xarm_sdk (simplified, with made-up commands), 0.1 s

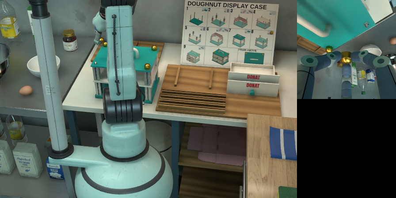R 384 179 261, 32 33 -89, -32 92 22, 18, tips 0 -19 146, 14 9 145, -14 8 145. Base. Camera -1022 -283 1088, 77 15 -61, 17 -99 -3
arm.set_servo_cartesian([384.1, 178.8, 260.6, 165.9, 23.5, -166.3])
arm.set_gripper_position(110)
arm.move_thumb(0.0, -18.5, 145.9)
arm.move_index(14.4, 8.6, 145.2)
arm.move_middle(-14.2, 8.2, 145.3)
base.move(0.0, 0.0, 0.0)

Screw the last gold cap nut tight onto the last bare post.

arm.set_servo_cartesian([367.4, 190.3, 254.1, 164.8, 23.9, -159.3])
arm.set_gripper_position(19)
arm.move_thumb(0.0, -10.0, 142.4)
arm.move_index(5.9, 2.1, 140.7)
arm.move_middle(-6.7, 3.7, 141.8)
base.move(0.1, 0.0, 0.0)
